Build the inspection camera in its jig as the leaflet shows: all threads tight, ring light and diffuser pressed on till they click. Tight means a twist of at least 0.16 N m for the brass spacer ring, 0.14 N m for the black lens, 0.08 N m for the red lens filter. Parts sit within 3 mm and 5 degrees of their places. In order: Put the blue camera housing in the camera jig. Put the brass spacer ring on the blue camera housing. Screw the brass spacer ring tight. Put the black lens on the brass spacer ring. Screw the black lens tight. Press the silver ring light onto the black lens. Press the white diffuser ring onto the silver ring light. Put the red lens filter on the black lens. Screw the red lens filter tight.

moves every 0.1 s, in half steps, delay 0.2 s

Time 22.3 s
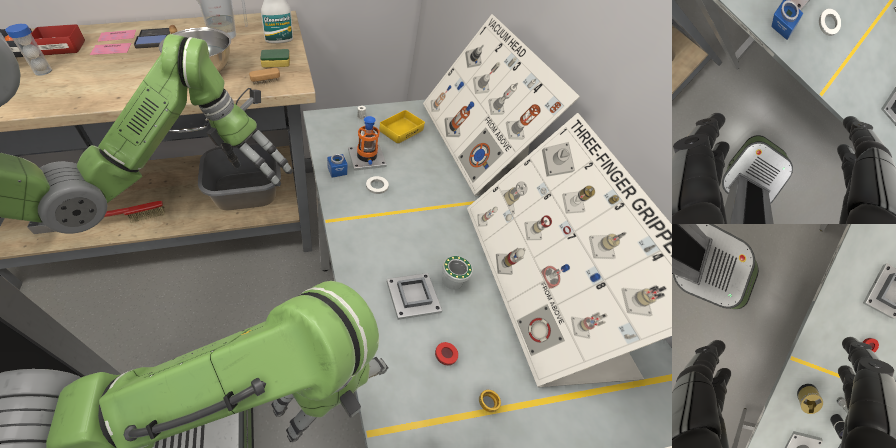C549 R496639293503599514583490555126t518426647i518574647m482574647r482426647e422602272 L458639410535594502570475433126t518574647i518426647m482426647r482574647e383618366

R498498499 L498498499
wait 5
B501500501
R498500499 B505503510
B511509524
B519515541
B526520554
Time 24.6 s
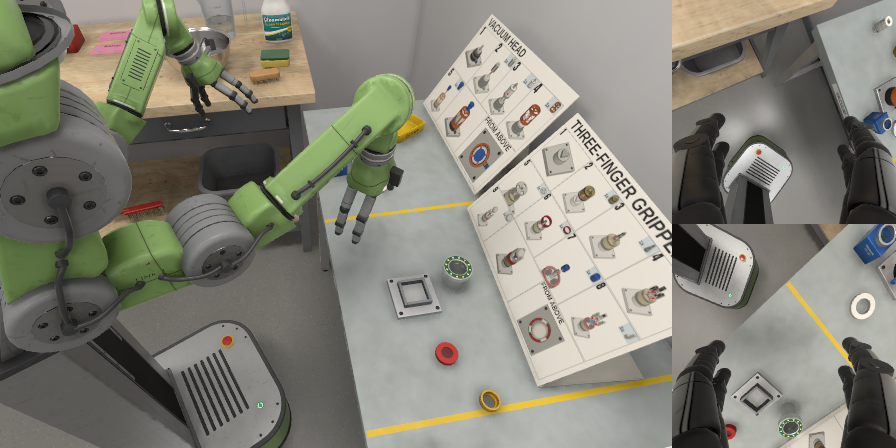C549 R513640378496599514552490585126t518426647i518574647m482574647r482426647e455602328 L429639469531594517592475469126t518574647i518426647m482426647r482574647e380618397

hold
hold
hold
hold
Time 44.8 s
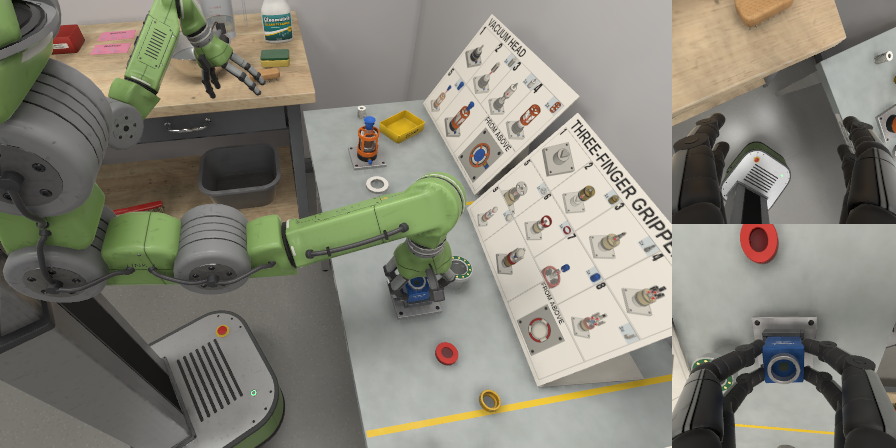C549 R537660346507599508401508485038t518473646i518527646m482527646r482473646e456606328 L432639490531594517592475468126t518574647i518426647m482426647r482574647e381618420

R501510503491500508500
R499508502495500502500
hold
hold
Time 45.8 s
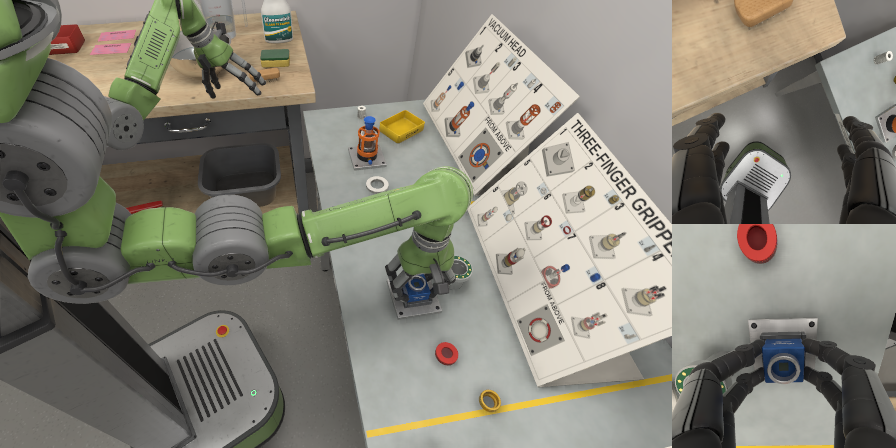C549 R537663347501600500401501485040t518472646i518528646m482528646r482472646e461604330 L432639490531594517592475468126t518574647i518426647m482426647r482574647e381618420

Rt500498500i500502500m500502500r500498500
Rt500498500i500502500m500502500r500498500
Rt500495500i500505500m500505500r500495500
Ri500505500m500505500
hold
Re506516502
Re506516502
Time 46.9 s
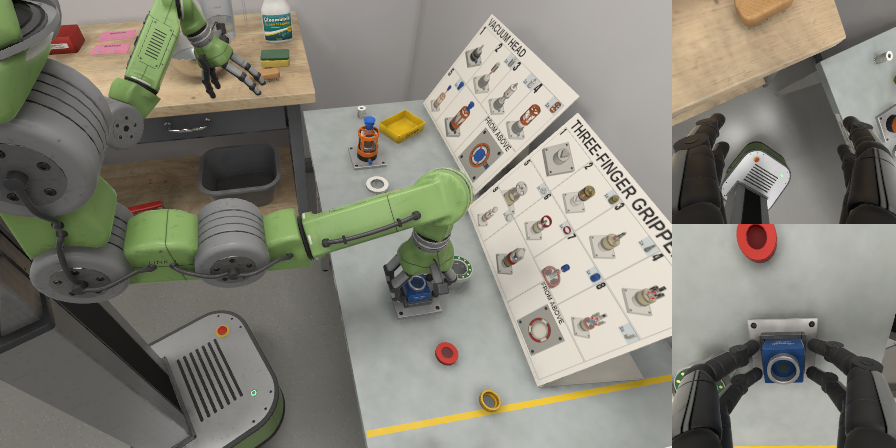C549 R537664347501600500401501485053t518466646i518534646m482534646r482466646e462606331 L432639490531594517592475468126t518574647i518426647m482426647r482574647e381618420

R499476497
R499460497501496498500
R498450493501492492500
R503454472501478477500
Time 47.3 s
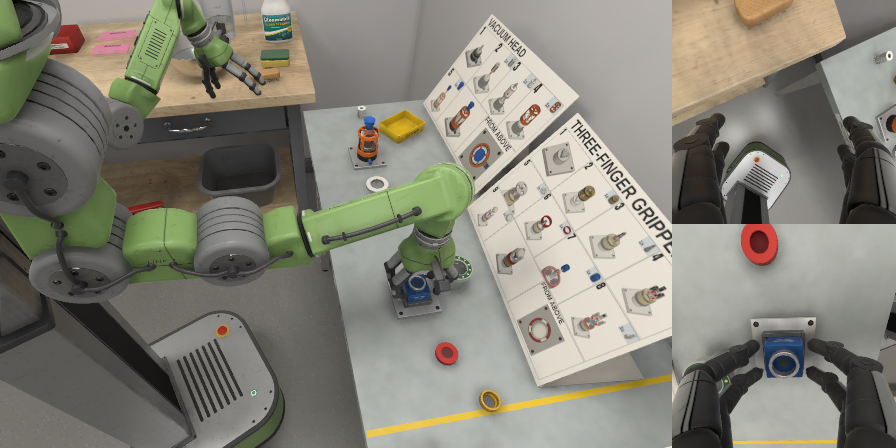C549 R537660347501600500401501485053t518466646i518534646m482534646r482466646e461605331 L432639490531594517592475468126t518574647i518426647m482426647r482574647e381618420

R509468448500464464500
R514484429493454458500
R518492417486448455500
R522498410478444461500
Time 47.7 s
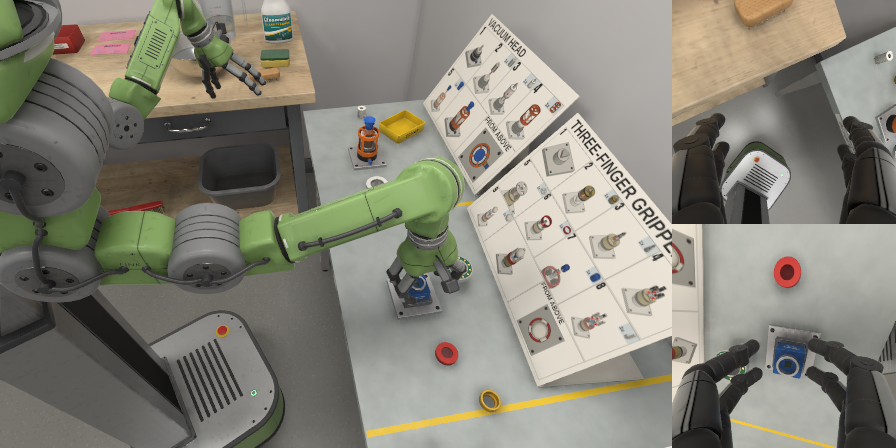C549 R539652340520598502408519466053t518466646i518534646m482534646r482466646e454605328 L432639490531594517592475468126t518574647i518426647m482426647r482574647e381618420

R525502407470442471500
R527506403463444483500
R527508403460444493500
R528506406460448495500
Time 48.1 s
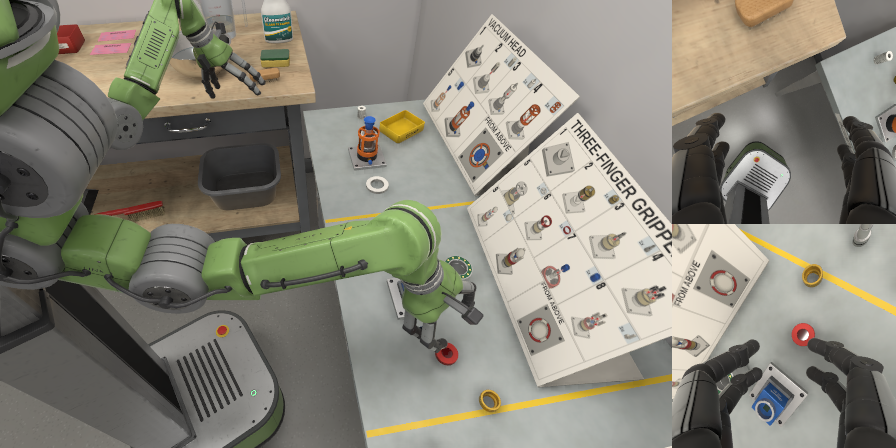C549 R545652321543590499436530429053t518466646i518534646m482534646r482466646e443610323 L432639490531594517592475468126t518574647i518426647m482426647r482574647e381618420

R523508413462452493500
R514506433469464492500
R509502456479476493500
R503502480489490496500
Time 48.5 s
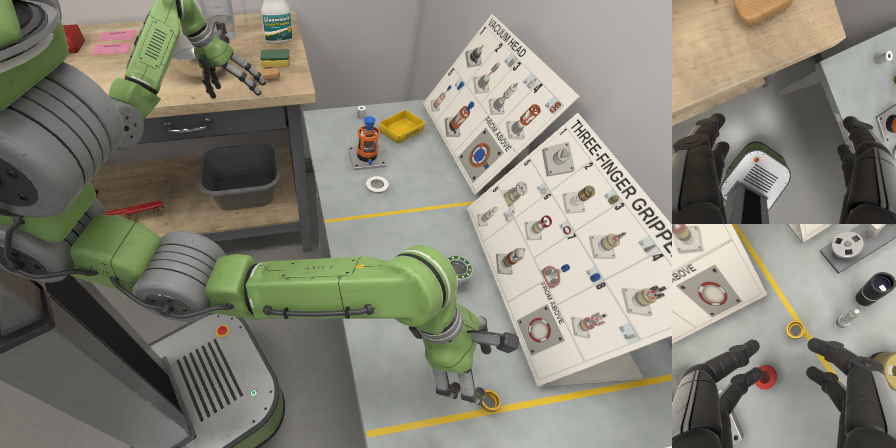C549 R552654301549587491471507405053t518466646i518534646m482534646r482466646e446611320 L432639490531594517592475468126t518574647i518426647m482426647r482574647e381618420

hold
hold
hold
hold
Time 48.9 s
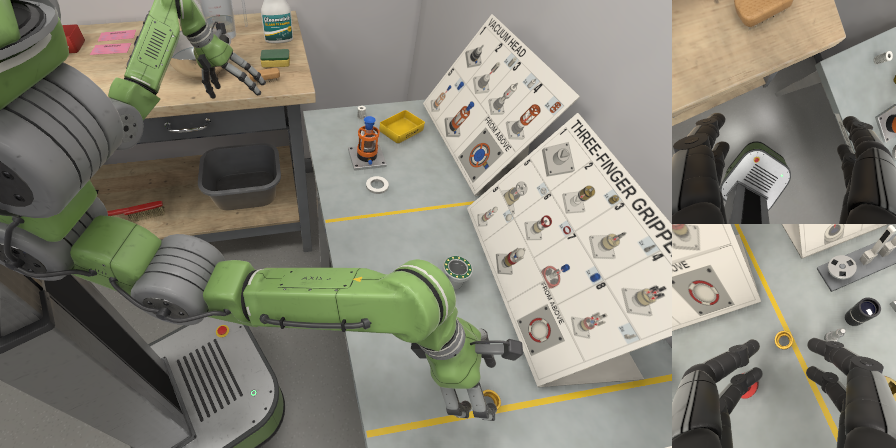C549 R552654298551585489475503403053t518466646i518534646m482534646r482466646e445612320 L432639490531594517592475468126t518574647i518426647m482426647r482574647e381618420

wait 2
R503502499501500504500t500505500i500495500m500495500r500505500
R510506497502498511500t500511500i500489500m500489500r500511500
R518514496507500523500t500511500i500489500m500489500r500511500
R525518494507500534500t500504499i500494499m500494499r500506499
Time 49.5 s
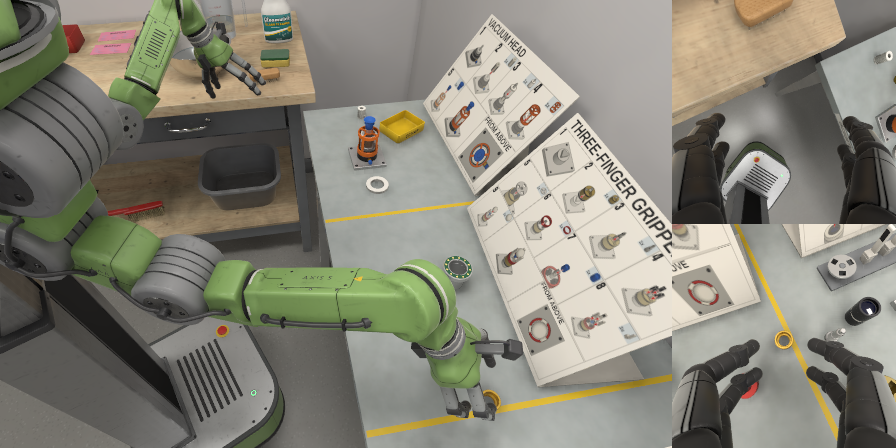C549 R552654298550586489475503403052t518466646i518534646m482534646r482466646e446612320 L432639490531594517592475468126t518574647i518426647m482426647r482574647e381618420

R529522491507500541500t500501500i500500501m500500501r500501500
R529524491509500541500i500499500m500499500r500501500
R528524493511500542500t500507499i500491498m500491498r500510498
R525524494510500539500t500501500i500498500m500498500r500501500
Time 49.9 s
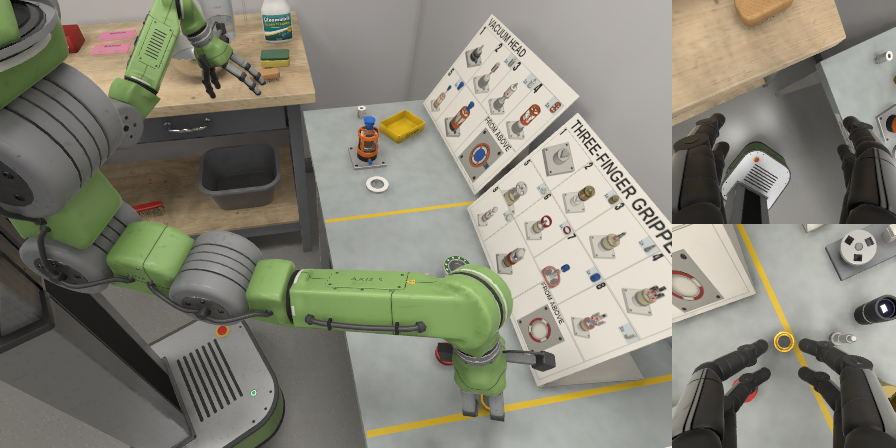C549 R558660297526596494475501403034t518475646i518525646m482525646r482475646e469603315 L432639490531594517592475468126t518574647i518426647m482426647r482574647e381618420

R516524495505500527500t500502499i500496499m500496499r500504499
R505528498503500516500t500507498i500489497m500489497r500510497
R500522500t500500501i500502501m500502501r500498501
R498512499
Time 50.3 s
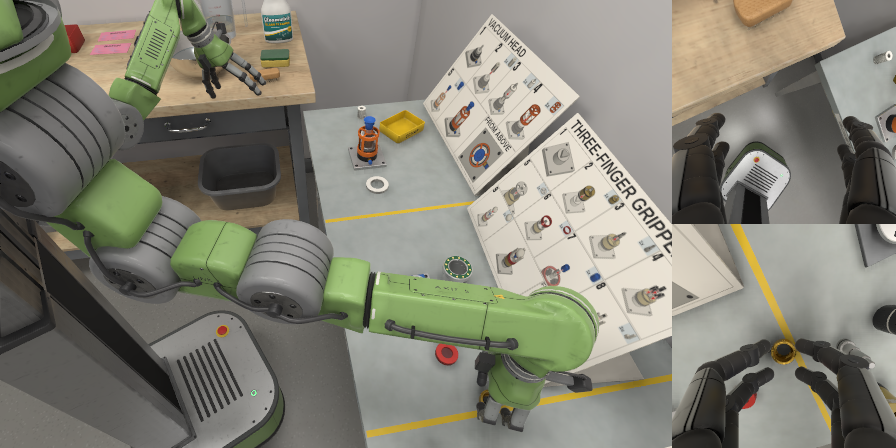C549 R562665296503600500474500403027t518478646i518521646m482521646r482479645e484595312 L432639490531594517592475468126t518574647i518426647m482426647r482574647e381618420

R497504501
hold
Rt500499500m500501500
hold
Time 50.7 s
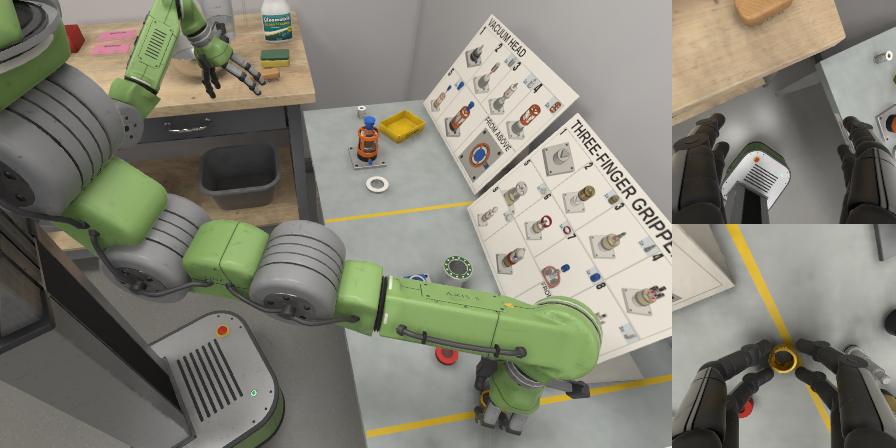C549 R562669296500600500474500403027t518478646i518521646m482521646r482479646e487595311 L432639490531594517592475468126t518574647i518426647m482426647r482574647e381618420

Rt500503500i500497500m500497500r500502500
R498498499t500506500i500492500m500492500r500508500
Rt500502500i500496500m500496500r500504500
Rt500504499i500494498m500494498r500506498
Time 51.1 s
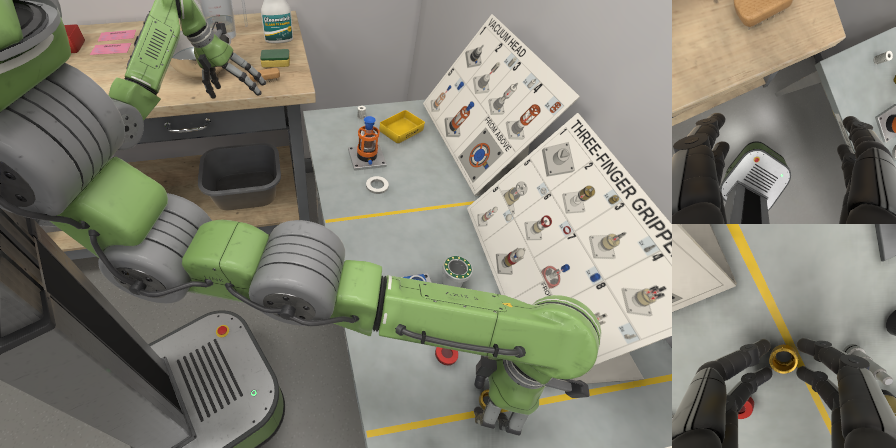C549 R562669296500600500474500403028t518478646i518522647m482522646r482478646e486595311 L432639490531594517592475468126t518574647i518426647m482426647r482574647e381618420

Rt500502500i500498500m500498500r500501500
Rt500504500i500496500m500496500r500504500
Rt500504501r500502501
Rr500504500
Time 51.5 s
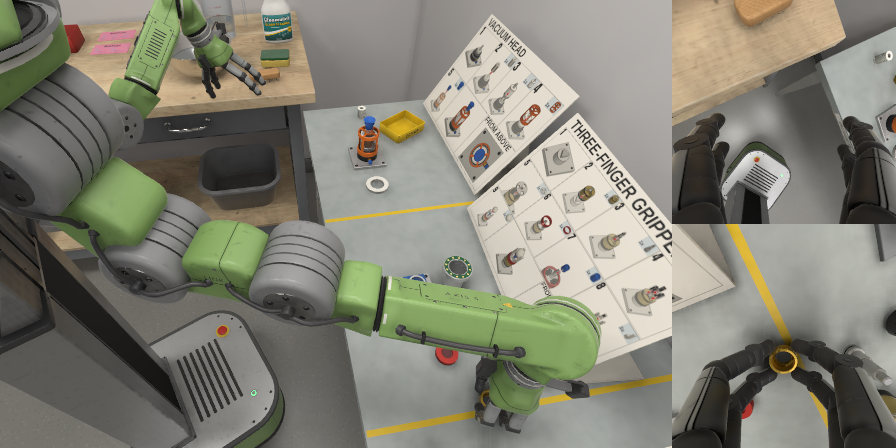C549 R562669296500600500474500403016t518484646i518516646m482516646r482484646e487595311 L432639490531594517592475468126t518574647i518426647m482426647r482574647e381618420

Rt500502499i500497499m500496499r500503499
Rt500505497i500492496m500491496r500508496
Rt500506496i500490495m500489495r500509495
Rt500508497i500489496m500488495r500511496
